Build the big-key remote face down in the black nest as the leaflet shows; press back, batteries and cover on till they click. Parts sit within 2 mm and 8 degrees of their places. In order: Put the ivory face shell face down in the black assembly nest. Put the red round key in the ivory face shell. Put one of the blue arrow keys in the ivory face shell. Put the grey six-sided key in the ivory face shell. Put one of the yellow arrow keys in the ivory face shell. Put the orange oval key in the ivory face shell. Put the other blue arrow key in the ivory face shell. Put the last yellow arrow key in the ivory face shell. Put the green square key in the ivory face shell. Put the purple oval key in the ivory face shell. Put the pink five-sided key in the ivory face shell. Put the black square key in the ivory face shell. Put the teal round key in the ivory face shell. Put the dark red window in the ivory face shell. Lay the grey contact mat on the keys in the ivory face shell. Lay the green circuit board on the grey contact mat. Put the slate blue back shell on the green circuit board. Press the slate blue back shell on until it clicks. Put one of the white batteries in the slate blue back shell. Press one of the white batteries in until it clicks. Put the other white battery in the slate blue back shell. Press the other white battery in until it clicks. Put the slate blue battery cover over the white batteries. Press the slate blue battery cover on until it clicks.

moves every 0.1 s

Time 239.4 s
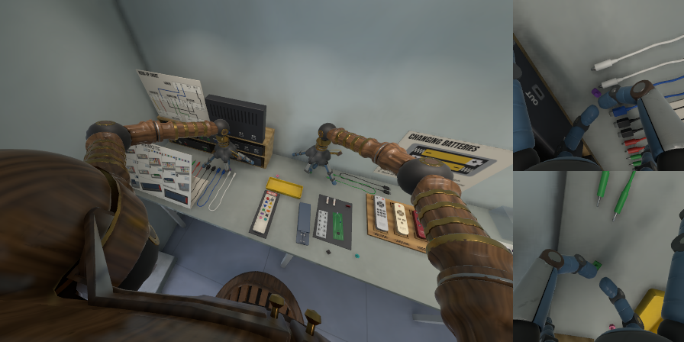C552 R585697411500600500425500434013t500483663i646500658m500516663r354500658e614589316 L459696416500600499508499400007t500513663i646500657m500487663r356500659e387586352 E520552

hold
hold
R499502499
R499504500
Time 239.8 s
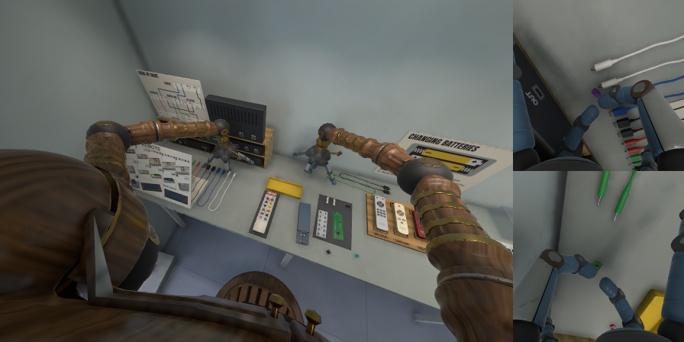C552 R585697411500600500425500434013t500483663i646500658m500516663r354500658e614590316 L459696416500600499508499400007t500513663i646500657m500487663r356500659e387586352 E520552

R499506500501500500500
R500506500
R500506499
R500506499
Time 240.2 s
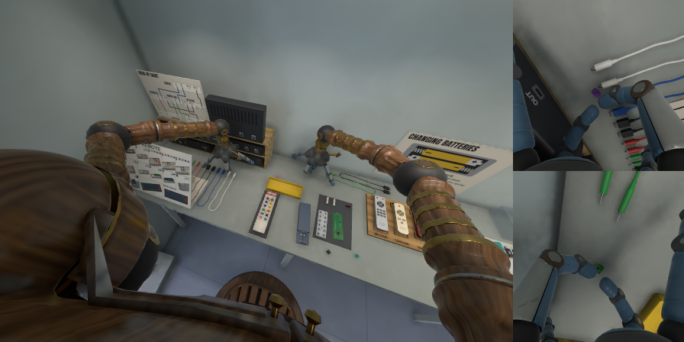C552 R585700412500600500425500434013t500483663i646500658m500516663r354500658e612592317 L459696416500600499508499400007t500513663i646500657m500487663r356500659e387586352 E520552

R500506499
R500504499
R501502499
R501501498
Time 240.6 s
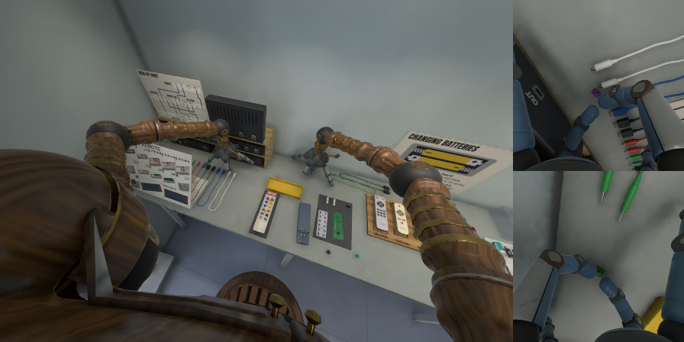C552 R585703412500600500425500434013t500483663i646500658m500516663r354500658e611593317 L459696416500600499508499400007t500513663i646500657m500487663r356500659e387586352 E520552

hold
R501500498
hold
Rt500505500m500495500
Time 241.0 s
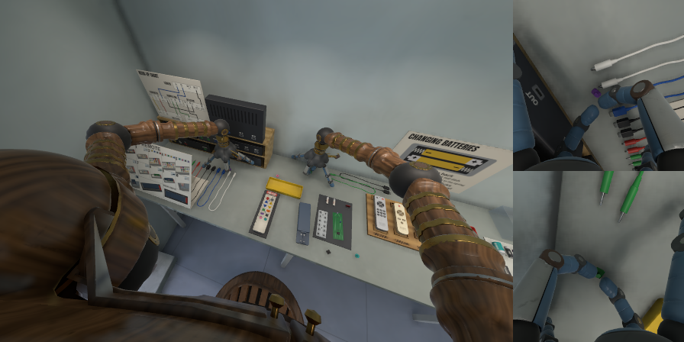C552 R585703412500600501425500434013t500483663i646500658m500516663r354500658e611594317 L459696416500600499508499400007t500513663i646500657m500487663r356500659e387586352 E520552

hold
Rt500505500
Rt500505500m500495500
Rt500505500m500495500
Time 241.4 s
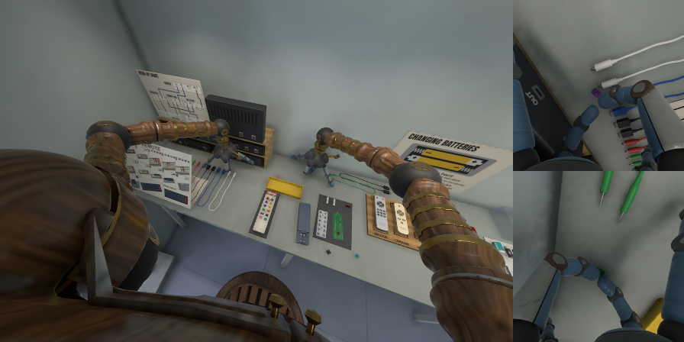C552 R585703412500600501425500434003t500489663i646500658m500511663r354500658e611594317 L459696416500600499508499400007t500513663i646500657m500487663r356500659e387586352 E520552

Rt500500499m500499500
Rt500501497i499500501m500497496r501500501
Rt500503496i495500504m500495494r505500504
Rt500503498i491500507m500496496r509500507
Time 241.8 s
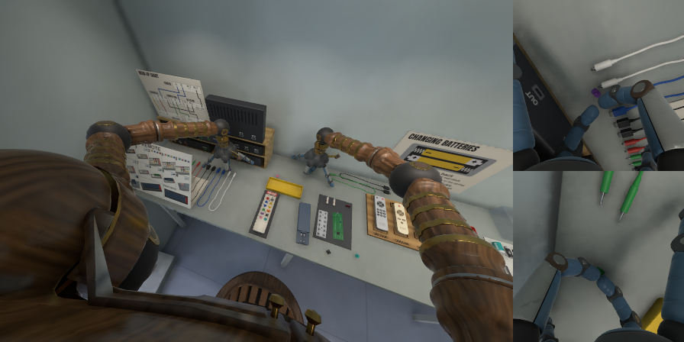C552 R585703412500600501425500434001t500489662i644500659m500510662r355500659e611594317 L459696416500600499508499400007t500513663i646500657m500487663r356500659e387586352 E520552

Ri492500507r508500507
Ri492500506r508500506
Ri492500506m500495497r508500506
Ri493500505r507500505
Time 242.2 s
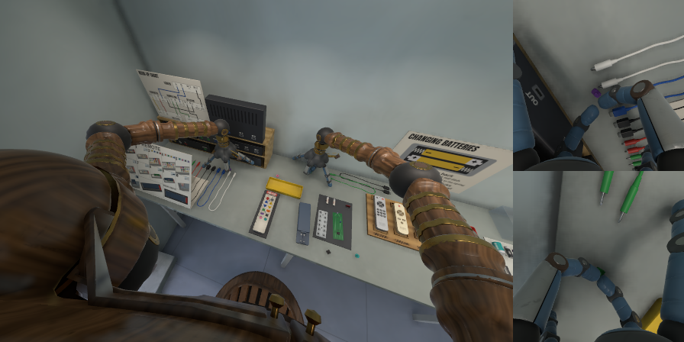C552 R585703412500600501425500434001t500490662i634500667m500511662r366500667e611594317 L459696416500600499508499400007t500513663i646500657m500487663r356500659e387586352 E520552

Ri493500504r507500504
hold
R500498499
R500496499i495500503r505500503
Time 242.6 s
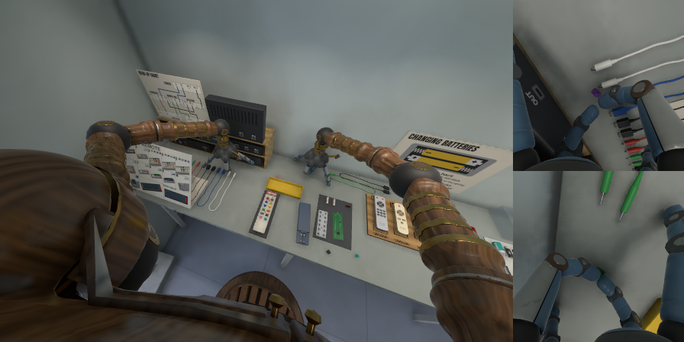C552 R585703412500600501425500434001t500490662i627500671m500510662r373500671e611594317 L459696416500600499508499400007t500513663i646500657m500487663r356500659e387586352 E520552

R500494498i494500503r506500503
R501492498
R501491498
R500490498
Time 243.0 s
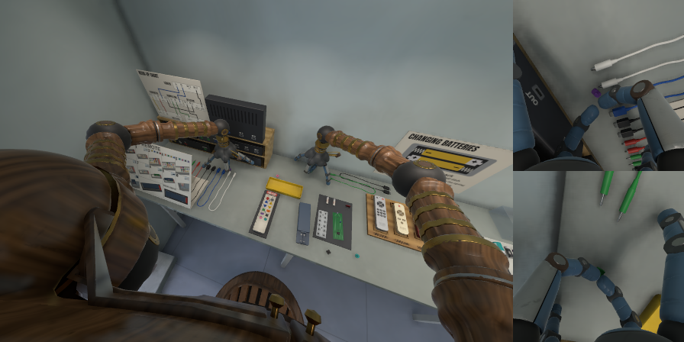C552 R585700412500600501425501434001t500490662i621500674m500510662r379500674e612592316 L459696416500600499508499400007t500513663i646500657m500487663r356500659e387586352 E520552

R499490497e497494503
R498490496
R498490496
R498491496
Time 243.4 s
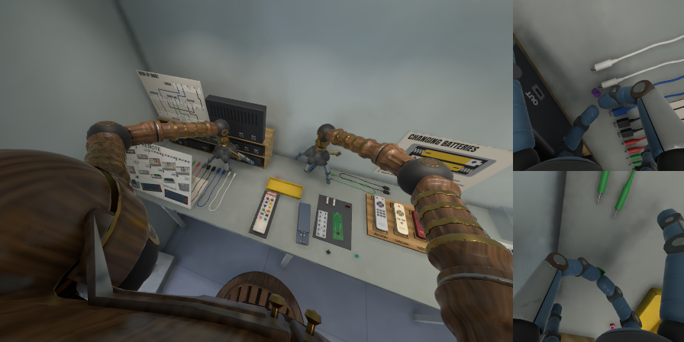C552 R584697411500600501425501434001t500490662i621500674m500510662r379500674e614589316 L459696416500600499508499400007t500513663i646500657m500487663r356500659e387586352 E520552

R499493497
hold
R500499498
hold
hold
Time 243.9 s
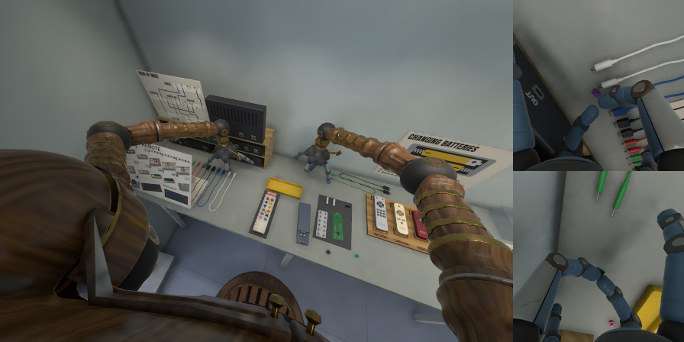C552 R583695410500600501425500434001t500490662i621500674m500510662r379500674e615588316 L459696416500600499508499400007t500513663i646500657m500487663r356500659e387586352 E520552

R495496493
R488493486500499500500
R482490479
R477489475499498500500e508492497
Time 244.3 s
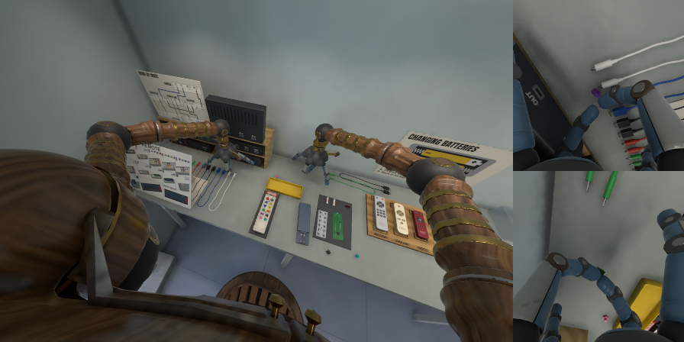C552 R579693405500600501425501433001t500490662i621500674m500510662r379500674e619587314 L459696416500600499508499400007t500513663i646500657m500487663r356500659e387586352 E520552

R473493472499497501500e506493498
R469497469499496501500e504497498
R466499467499495500500e502500499
R463499466500495500500e499500501
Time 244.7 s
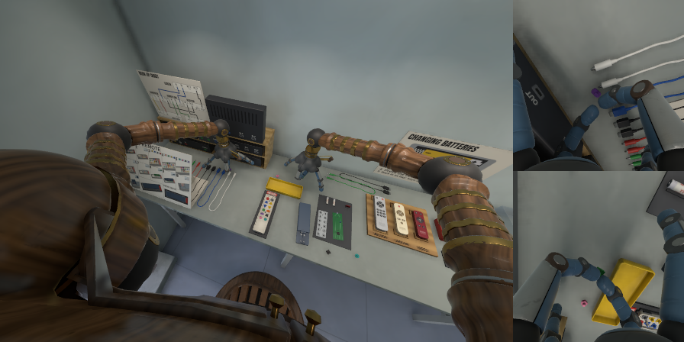C552 R565691393500600500429500429001t500490662i621500674m500510662r379500674e623583313 L459696417500600499508499400007t500513663i646500657m500487663r356500659e387586352 E520552

R462499466500496500500e496501502
R461499466499496501500e493502504
R460501465499495501500e491504505
R460500466499495500500e489504506
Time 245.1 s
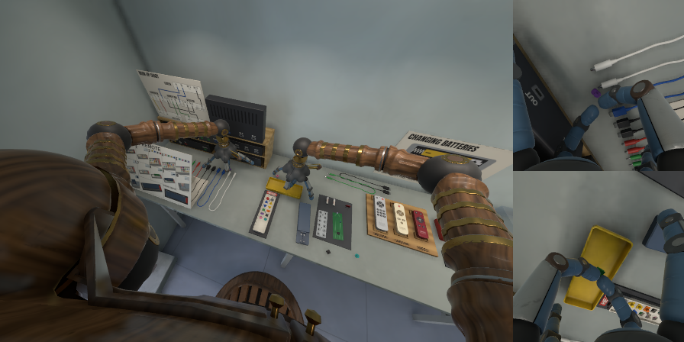C552 R548691378500600501434501425001t500490663i621500674m500510662r379500674e622583314 L459696417500600499508499400007t500513663i646500657m500487663r356500659e387586352 E520552

R460500467499496500500e487504507
R461501468500496501500e485505508
R463501469500495501500e484505508
R465500470500495500500e483505508
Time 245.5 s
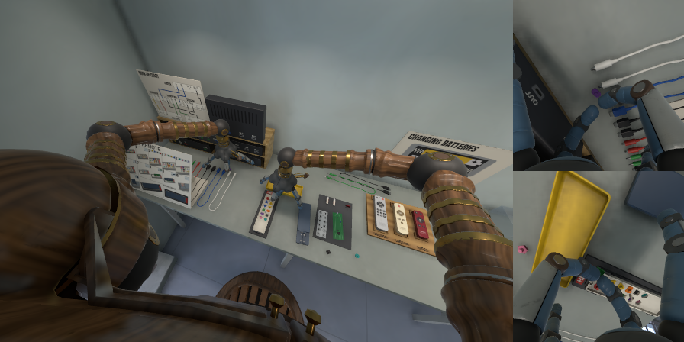C552 R531692364500600501439501420001t500490663i621500674m499510662r379500674e616584317 L459696417500600499508499400007t500513663i646500657m500487663r356500659e387586352 E520552

R467500472499496500500e482505508
R470501475499496501500e483505507
R474501477500495501500
R478502479500495500500
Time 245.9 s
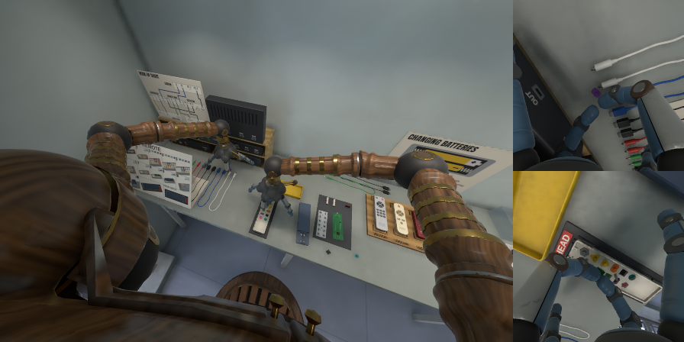C552 R517693354500600501445500416001t500490663i621500674m499510662r379500674e610586320 L459696417500600499508499400007t500513663i646500657m500487663r356500659e387586352 E520552

R484504484500497500500
R489506489500498500500
R493511493
R497514496
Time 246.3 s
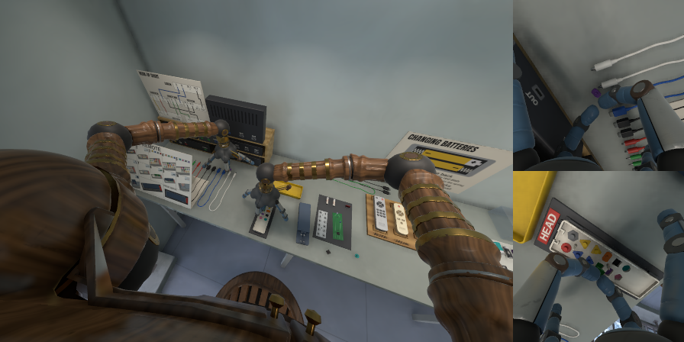C552 R512696349500600500448501415001t500490663i621500674m500510662r379500674e605589321 L460696417500600499508499400007t500513663i646500657m500487663r356500659e387586352 E520552

R499510498
hold
hold
hold
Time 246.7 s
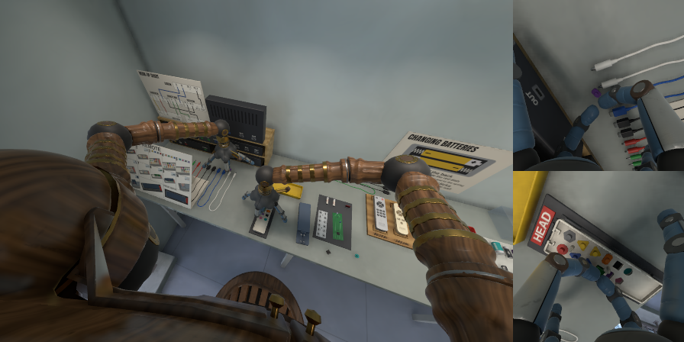C552 R511699348500600500448500415001t500490663i621500674m499510662r379500674e605591321 L459696417500600499508499400007t500513663i646500657m500487663r356500659e387586352 E520552

R501499499501499501500
R501500499
R501501498
R501501498
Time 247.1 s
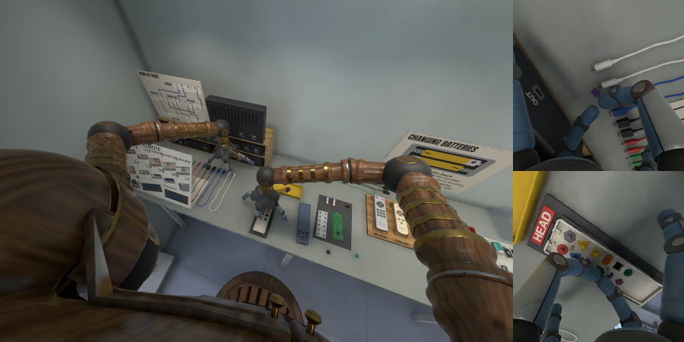C552 R511699348499600501449501414001t500490663i621500674m500510662r379500674e605591320 L459696417500600499508499400007t500513663i646500657m500487663r356500659e387586352 E520552

R501501499
R501502499
hold
R500501499m501496498
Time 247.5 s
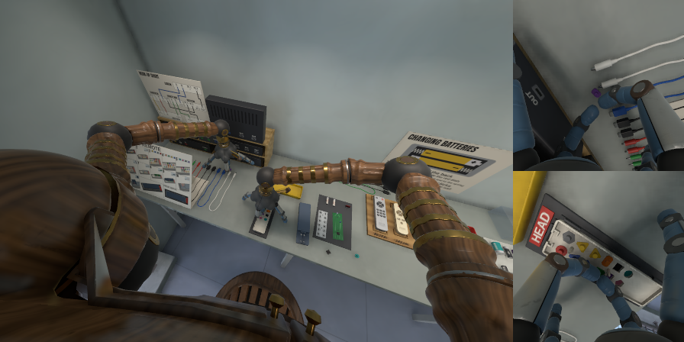C552 R511700348499600501449501414001t500490663i621500674m500510662r379500674e605592320 L459696417500600499508499400007t500513663i646500657m500487663r356500659e387586352 E520552

hold
hold
R501500499
Rt500503498m500495496
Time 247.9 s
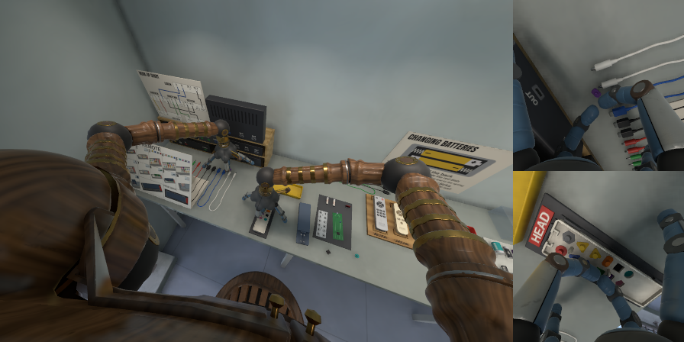C552 R511701349499600501449501414001t500490662i621500674m500510663r379500674e605592320 L459696417500600499508499400007t500513663i646500657m500487663r356500659e387586352 E520552

hold
hold
Rt500502499m500498498
Rt500500499m500500501
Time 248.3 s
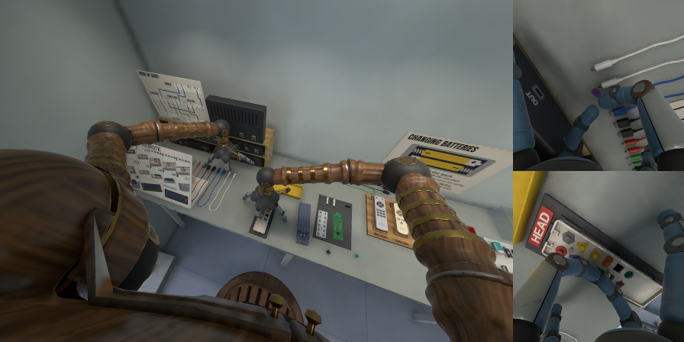C552 R511701349499600501449501414001t500490663i621500674m500510663r379500674e605592320 L459696417500600499508499400007t500513663i646500657m500487663r356500659e387586352 E520552

Rt500499500m500501500
Rt500498500m500502500
Rt500497500i502500499m500503499r498500499
Rt500498500i513500493m500502500r487500493
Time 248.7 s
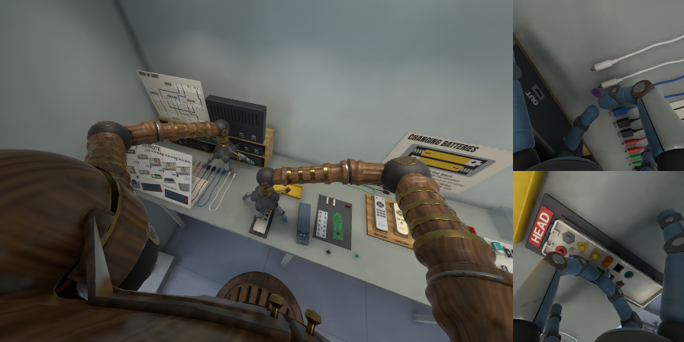C552 R511701349499600501449501414005t500488662i622500674m500512662r378500674e605592320 L459696417500600499508499400007t500513663i646500657m500487663r356500659e387586352 E520552

Ri516500490r484500490
Ri516500489r484500489
Ri513500490r487500490
Ri510500492r490500492
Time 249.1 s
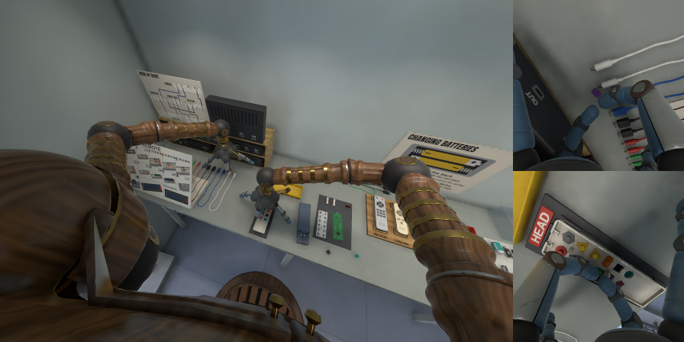C552 R511701349499600501449501414006t500487662i641500662m500513663r359500662e605592320 L459696417500600499508499400007t500513663i646500657m500487663r356500659e387586352 E520552

R500499498
R500498498
R500495499i502500498r498500499
R501491499e499493503
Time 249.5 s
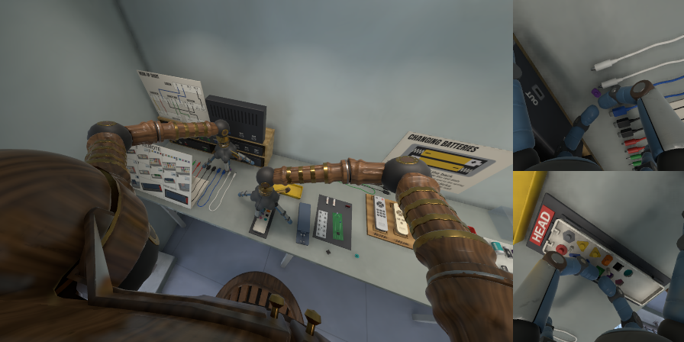C552 R511699348499600501449501414006t500487662i645500658m500513663r354500658e605592320 L459696417500600499508499400007t500513663i646500657m500487663r356500659e387586352 E520552

R501487499
R500484498
R500487498
R501493499
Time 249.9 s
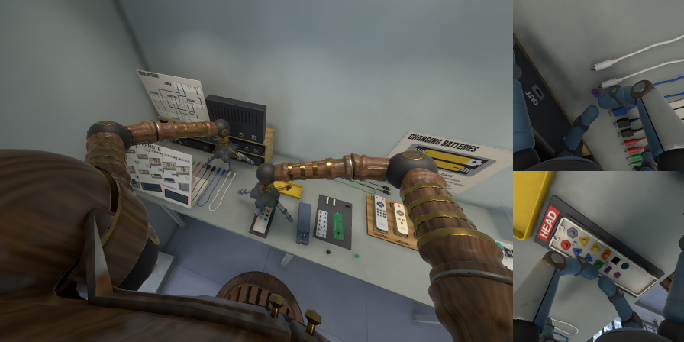C552 R511694348499600501449501414006t500487662i646500657m500513663r354500658e606588321 L459696417500600499508499400007t500513663i646500657m500487663r356500659e387586352 E520552

R501498499
hold
hold
R508496494500499499500t500498500m500502500
R516493488500497499500t500497500m500503500
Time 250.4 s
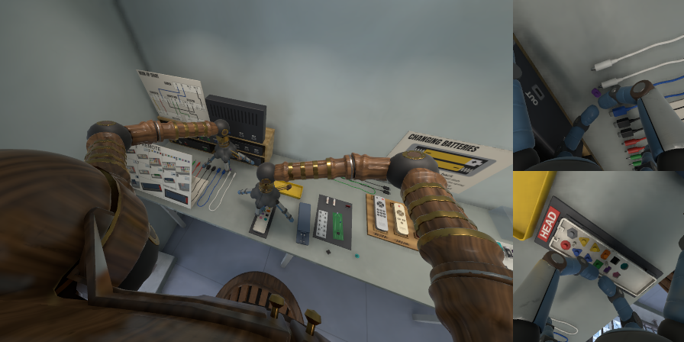C552 R513693347500600501449501414006t500487662i646500657m500513663r354500658e607587321 L460696417500600499508499400007t500513663i646500657m500487663r356500659e387586352 E520552

R524492482499495500500t500495500m500505500
R530493477499493500500e528490488
R536496473500491500500e532488485
R539499471500489500500e534489482
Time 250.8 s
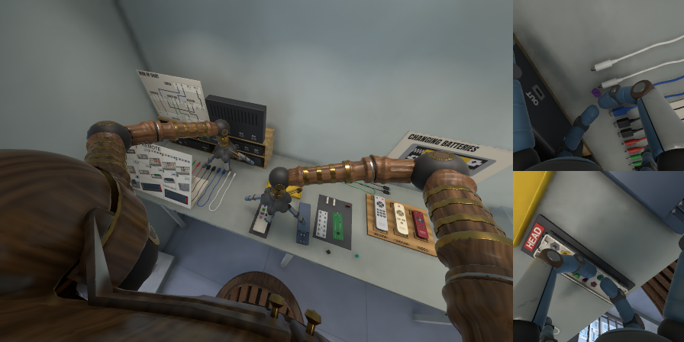C552 R525690339500600501459501409016t500482662i646500657m500517663r354500658e620582315 L459696417500600499508499400007t500513663i646500657m500487663r356500659e387586352 E520552

R539500470499488500500e534490480
R540500471499488499500e532488479
R541501470499488499500e532487477
R541501470499488500500e532485475
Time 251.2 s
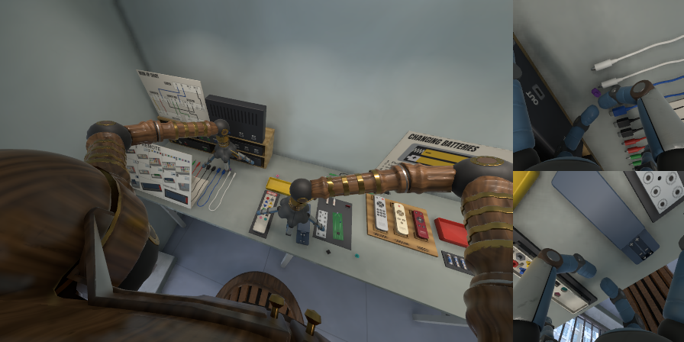C552 R542691326500600501476501403016t500482662i646500657m500518663r354500658e635577305 L459696417500600499508499400007t500513663i646500657m500487663r356500659e387586352 E520552

R541501470499488500500
R541500471500488500500
R540501471500488499500
R540501471500488499500
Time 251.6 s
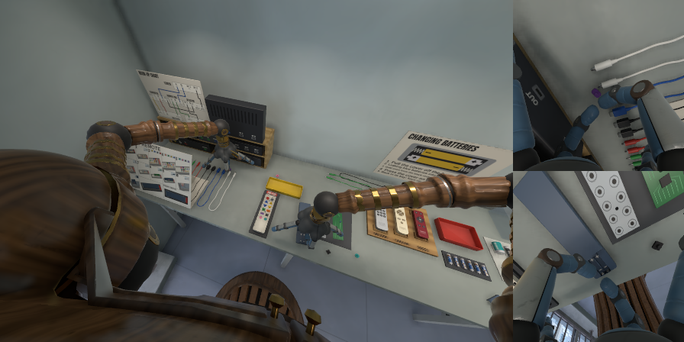C552 R560691314500600501495501400016t500482662i646500657m500518663r354500658e648570293 L459696417500600499508499400007t500513663i646500657m500487663r356500659e387586352 E520552

R539502472499488500500
R538503473499488500500
R534506476500491500500
R530509480500494500500
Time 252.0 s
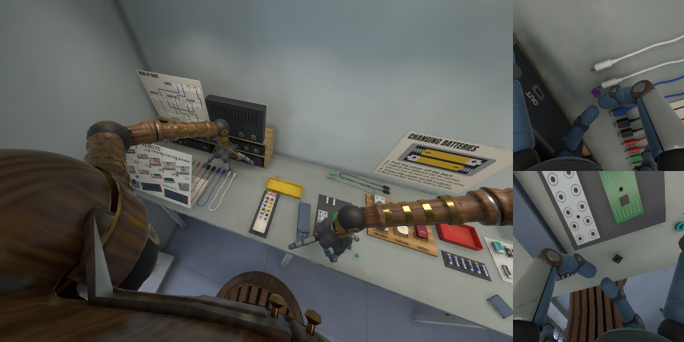C551 R576693302500600501512501401016t500482662i646500657m500518663r354500658e658562279 L459696417500600499508499400007t500513663i646500657m500487663r356500659e387586352 E520552

R523510485499496500500
R515508490499497499500e507505487
R507504495
hold
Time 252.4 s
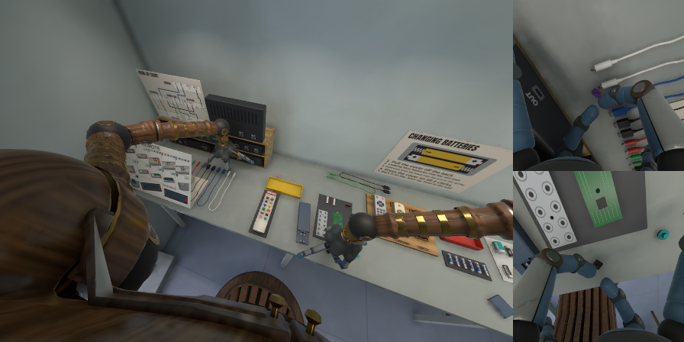C551 R583696298500600500517500402016t500482662i646500657m500518663r354500658e662562273 L459695417500600499508499400007t500513663i646500657m500487663r356500659e386586353 E520552

hold
R500500499
hold
hold
L501502499
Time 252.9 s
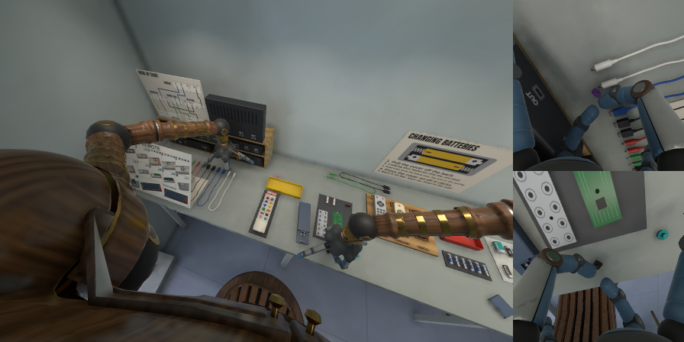C551 R583696298500600500517500401016t500482662i646500657m500518663r354500658e662562273 L459695417500600499508499400007t500513663i646500657m500487663r356500659e387586353 E520552

L502506500e506502503
L502508500501500500500
L501507500
L501507499
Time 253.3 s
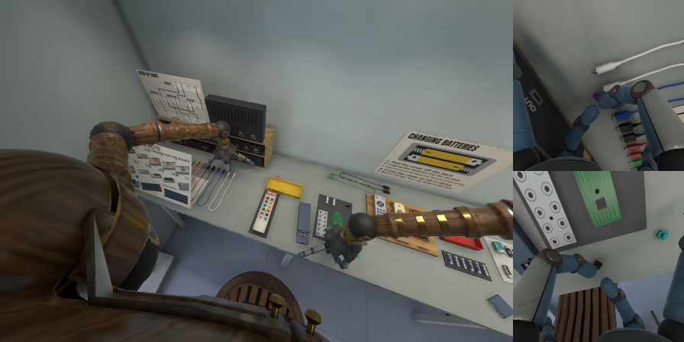C551 R583696298500600500517500401016t500482662i646500657m500518663r354500658e662562273 L460699417500600500508500400007t500513663i646500657m500487663r356500659e388587353 E520552

L500506499
L500506499
L500505499
L500504499
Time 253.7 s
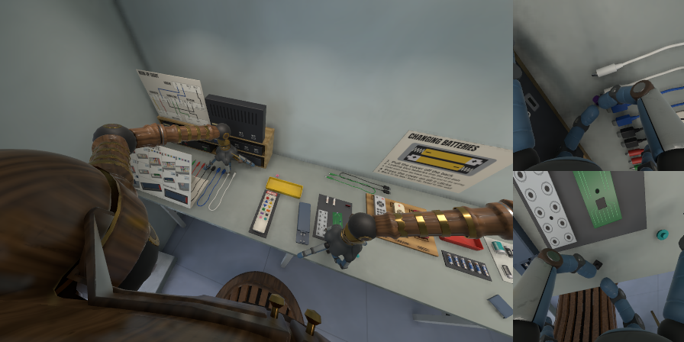C551 R583696298500600500517500401016t500482662i646500657m500518663r354500658e662562273 L460702417500600500508500400007t500513663i646500657m500487663r356500659e389589353 E520552

L500502499
L501501499
Lt500497500m500503500r498500498
Lt500495500m500505500
